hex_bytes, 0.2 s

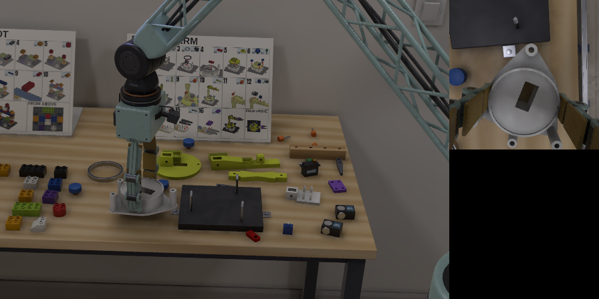R -160 940 1504, 0 100 0, -22 0 -98, 101. Base. Camera 1813, 2 48 88, 100 -4 0

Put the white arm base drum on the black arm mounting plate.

8C37B96967FC7F4AF17FC800800800
